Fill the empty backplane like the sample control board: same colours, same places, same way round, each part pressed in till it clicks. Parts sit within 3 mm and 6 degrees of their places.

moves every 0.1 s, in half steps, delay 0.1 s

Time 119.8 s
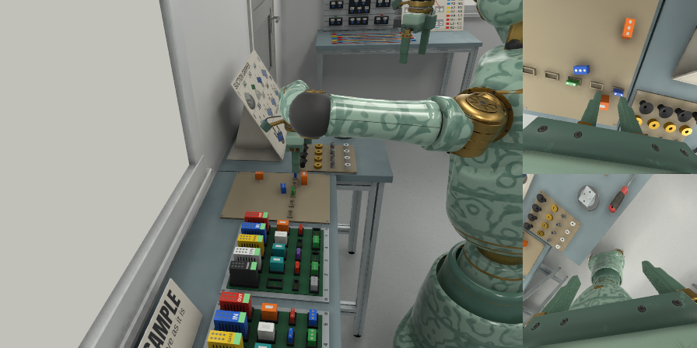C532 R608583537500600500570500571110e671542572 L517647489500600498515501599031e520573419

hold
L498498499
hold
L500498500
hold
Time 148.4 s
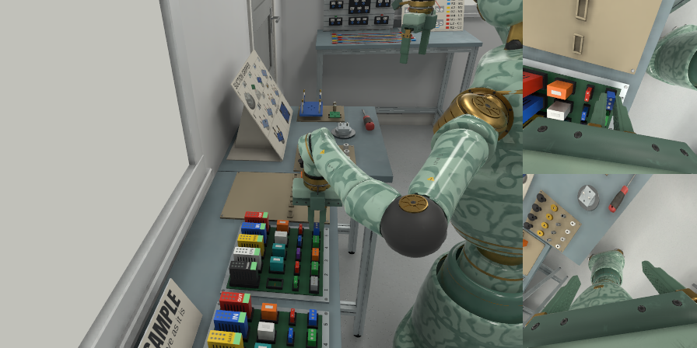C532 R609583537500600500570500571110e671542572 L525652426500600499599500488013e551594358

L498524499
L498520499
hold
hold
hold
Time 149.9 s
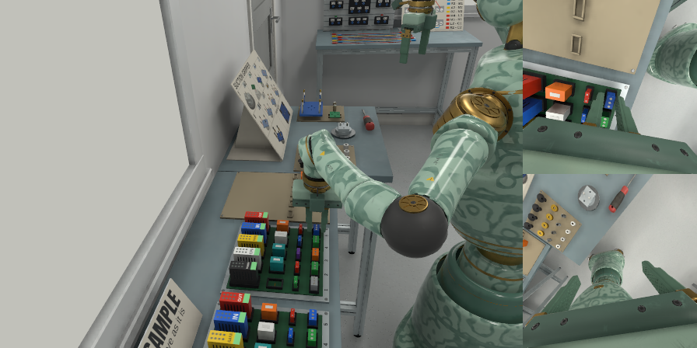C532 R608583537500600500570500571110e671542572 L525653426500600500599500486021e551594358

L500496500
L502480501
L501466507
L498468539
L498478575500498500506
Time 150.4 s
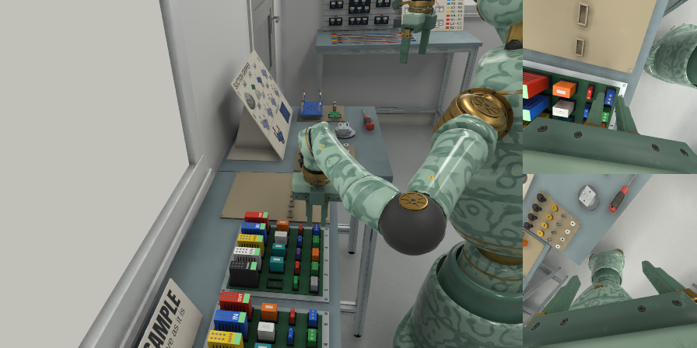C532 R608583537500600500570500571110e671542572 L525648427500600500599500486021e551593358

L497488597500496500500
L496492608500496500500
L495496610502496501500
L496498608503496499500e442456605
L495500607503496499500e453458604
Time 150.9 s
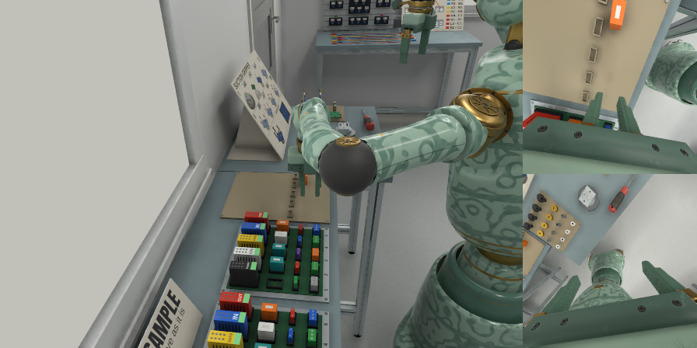C532 R608583537500600500570500571110e671542572 L524645455500600499599500489027e530581381

L495500606
L497502593502496501500
L497504577
L498506557502496501500
L498508539
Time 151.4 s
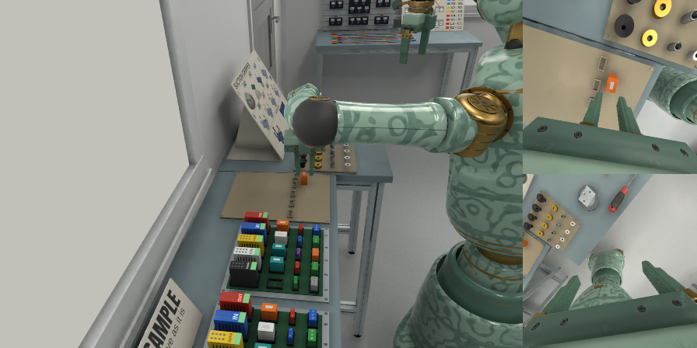C532 R608583537500600500570500571110e671542572 L523646480501600499600499492027e521573408

L498506521
hold
hold
hold
hold
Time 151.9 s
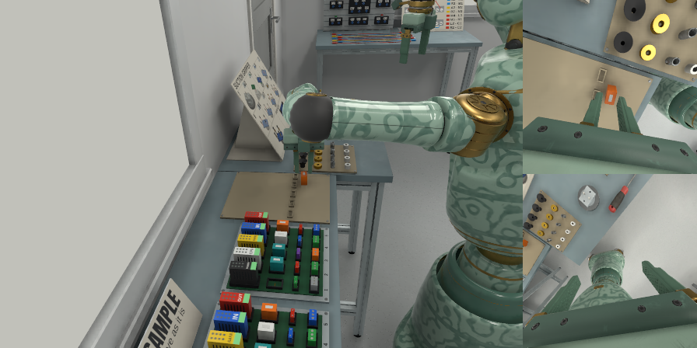C532 R608583537500600500570500571110e671542572 L522648484500600500600500493027e520573414

L501510498
L502520496500498500500
L501522498
L501518498
L500512500
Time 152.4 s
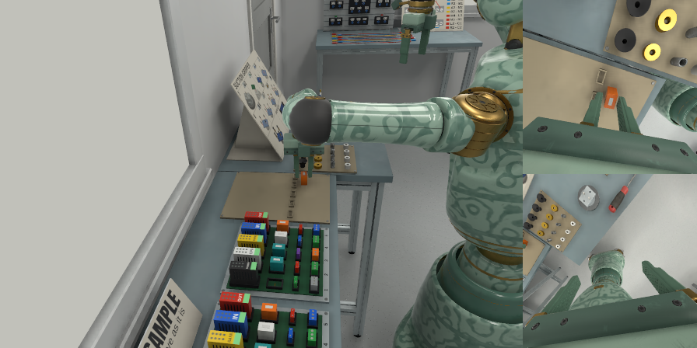C532 R608583537500600500570500571110e671542572 L522652484500600500600499494027e520575414

L500506500502500501473
hold
hold
hold
L501496498500498500500
L502478496500488500500
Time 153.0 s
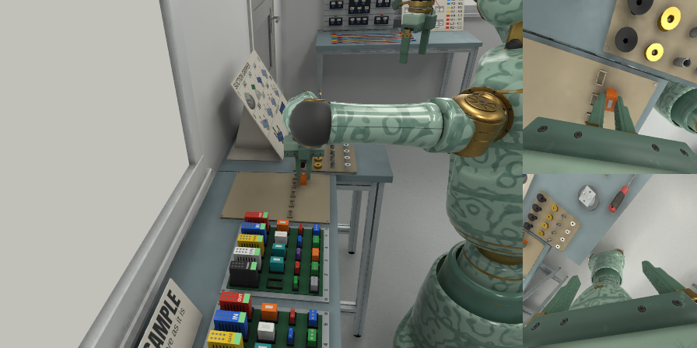C532 R608583537500600500570500571110e671542572 L522653484500600500600500494017e520576414

L500456491500476500500
L494436472500470500500
L488428449498466499500
L481438423498464499500
L478458403498464499500
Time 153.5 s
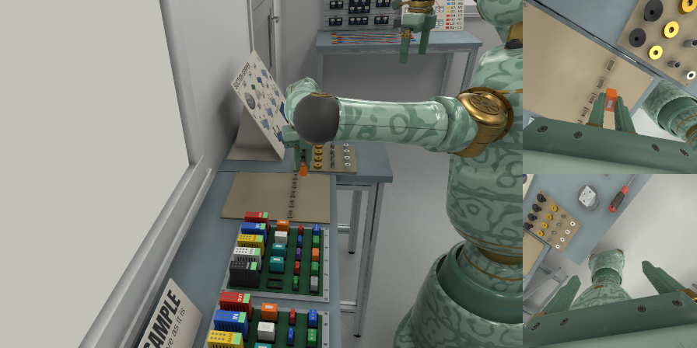C532 R608583537500600500570500571110e671542572 L521640478500600500599500516017e522571406

L476476393498464499500
L474488388498462499500
L474496388498462499500
L472500384498462499500
L472500384498464499500
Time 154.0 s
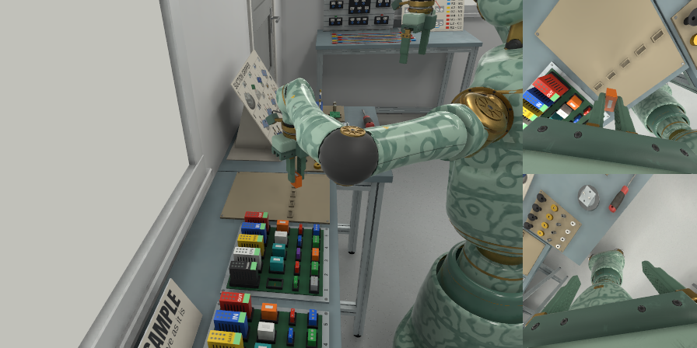C532 R608583537500600500570500571110e671542572 L514633450500600501587499549017e532578378

L472500387497464501500e558564435
L472502387497462501500e557564446
L473502385498462499500e558554453
L473502385498464499500e552542464
L474508388497464501500e549538471
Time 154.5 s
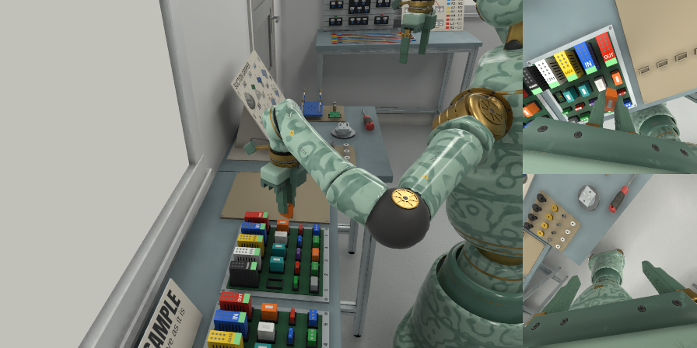C532 R608583537500600500570500571110e671542572 L506633419500600501565499576017e548595361

L475518391497462501500e542534479
L475528395498462499500e538530483
L481542414498464499500e533530488
L486550439497464501500e522530496
L491548464497466501500e516526499
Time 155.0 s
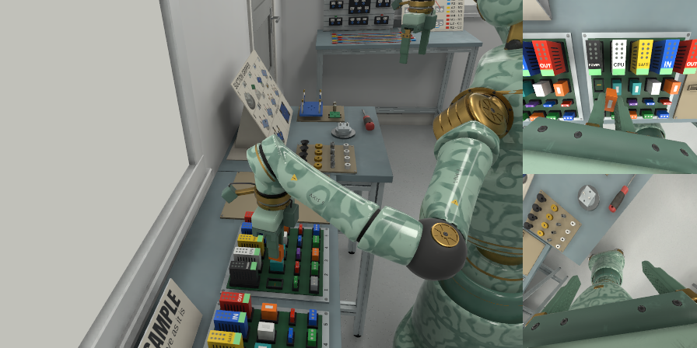C532 R608583537500600500570500571110e671542572 L499640391500600501535499594017e559604355

L497538485497470501500
L500520496499482502500
hold
hold
hold
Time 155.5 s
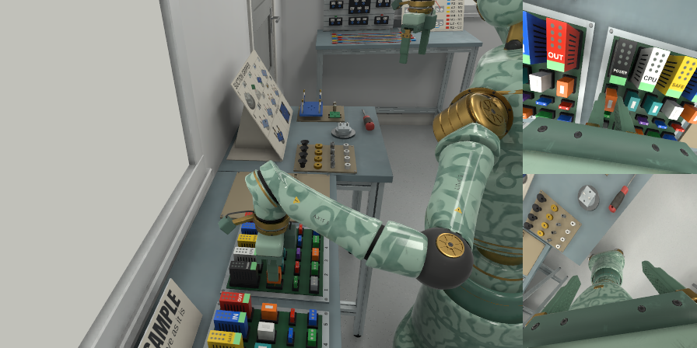C532 R608583537500600500570500571110e671542572 L498648387499600500514500599017e562608355

hold
L500506500
L500512500501500498500
L501512498501504498500
L501510498500506500500
L501508498500498500500
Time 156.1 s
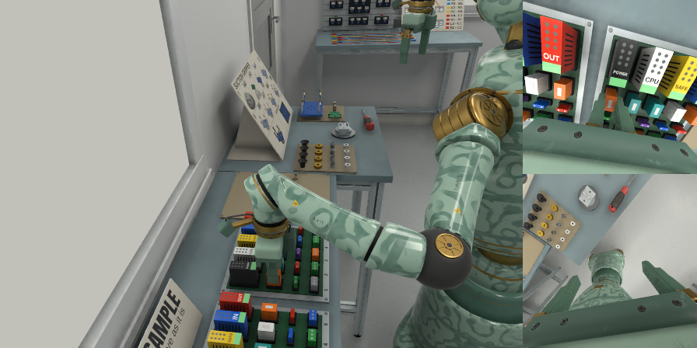C532 R608583537500600500570500571110e671542572 L498650387500600501515499599017e562608355

L500506500500488500500
L500506500500492500500
L501508498500502500500e500512504
L501520498500504500500
L500530500
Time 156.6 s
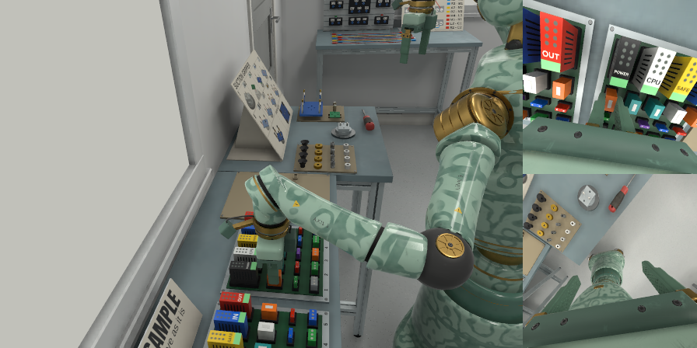C532 R609583537500600500570500571110e671542572 L498650387500600500513500599017e562609355

L500528500
L501520498
hold
hold
L501508498
L501498498500500500500
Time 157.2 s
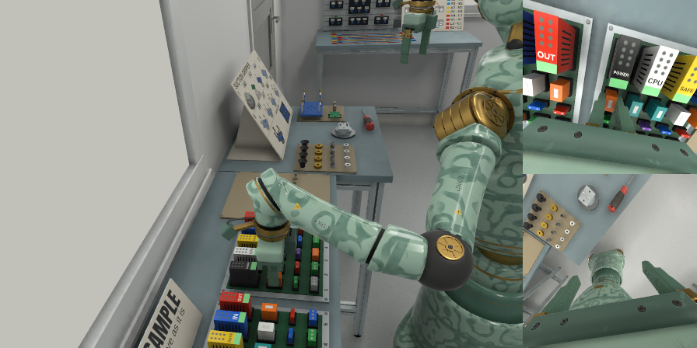C532 R609583537500600500570500571110e671542572 L498652387500600500514500599017e562610355

L500496500
hold
hold
hold
L500496500500500500510
L500496500500500500508
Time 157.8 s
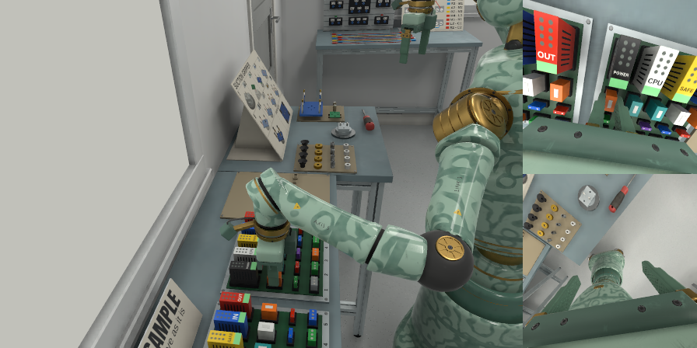C532 R608583537500600500570500571110e671542572 L498652387500600500514500599017e563609355

hold
L501500498
L501498498
L501482498
L500462500e494488499
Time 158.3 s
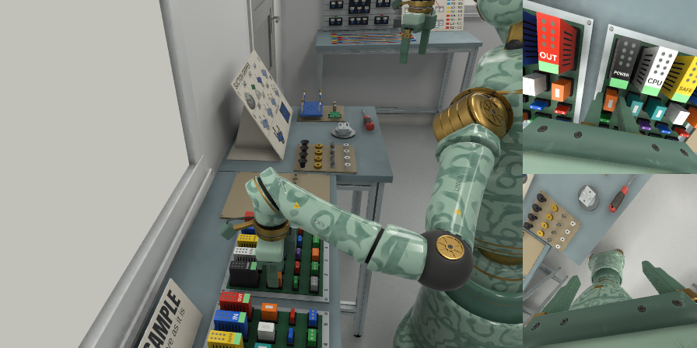C532 R608583537500600500570500571110e671542572 L498651387500600500514500599025e562609355

L504438502e490476497
L507418504500500500540e488456494
L520406510500500500540
L534406522500500500540e501434485
Re500500500 L552418535498500499540e511430483
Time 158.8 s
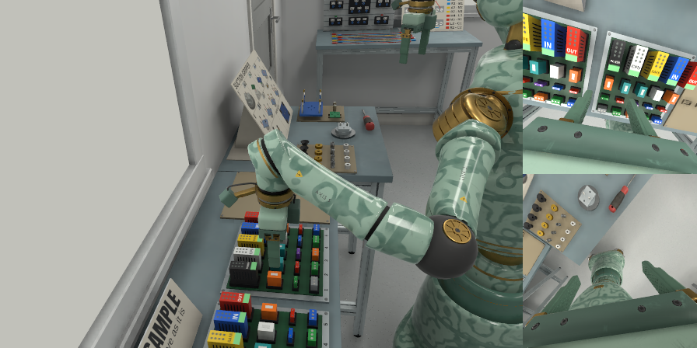C532 R608583537500600500570500571110e671542572 L501631388499600501514500599071e561600353

L568436544499500497539e520432483
L568456546e521446486
L558472541e519454489
L536486523
L514496507
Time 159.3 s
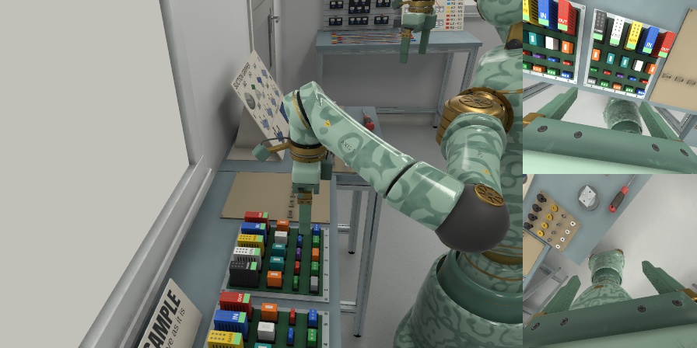C532 R608583537500600500570500571110e671542572 L516618399499600500514500599110e565584349

hold
L500500500500500500500
hold
hold
hold
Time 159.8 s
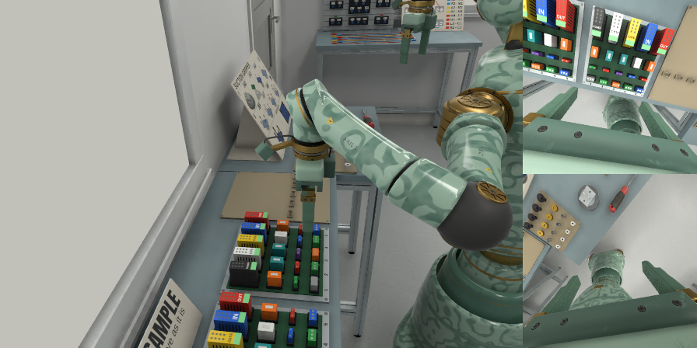C532 R608583537500600500570500571110e671542572 L517617400500600500514500599110e566583349

hold
hold
hold
hold
hold
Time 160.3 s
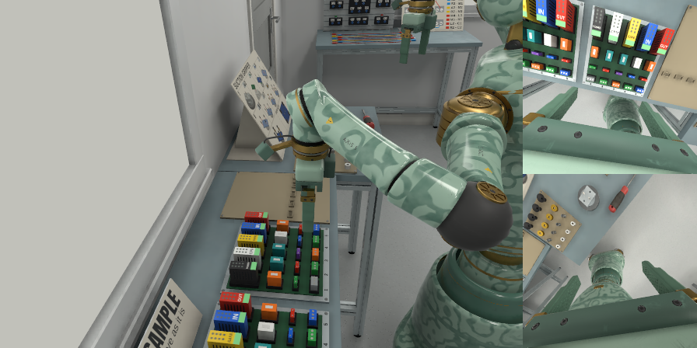C532 R608583537500600500570500571110e671542572 L517617400500600500514500599110e566583349

hold
hold
hold
hold
hold
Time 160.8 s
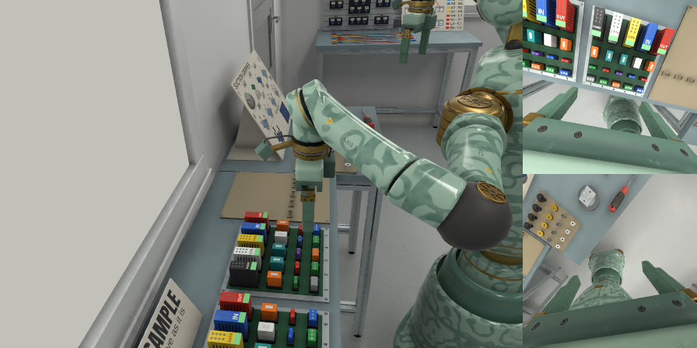C532 R608583537500600500570500571110e671542572 L517617400500600500514500599110e566583349

done
